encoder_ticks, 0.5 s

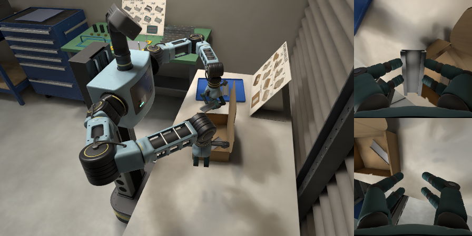R joints 118 59 -112 111 -64 78 -54, 434 -191 978, -5 25 -97, 18 -95 -26, 36, tips 18 -26 131, 19 26 131, -19 26 131, -19 -26 131. L joints 84 60 -86 123 -93 92 28, 394 202 904, -1 1 -100, 81 -58 -2, 33, tips 19 25 111, 19 -25 111, -19 -25 111, -19 25 111. Torso joints 646. Base. Camera 559 -737 1687, -27 69 -67, 95 32 -6
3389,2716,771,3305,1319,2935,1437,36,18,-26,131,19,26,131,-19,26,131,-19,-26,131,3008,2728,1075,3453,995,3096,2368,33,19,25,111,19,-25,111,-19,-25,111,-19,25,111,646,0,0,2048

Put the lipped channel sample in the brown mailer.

3386,2717,768,3308,1315,2929,1437,35,18,-26,131,19,26,131,-19,26,131,-19,-26,131,2964,2486,1046,3323,927,3059,2503,19,19,12,103,19,-4,98,-19,-4,98,-19,4,98,649,0,0,2048
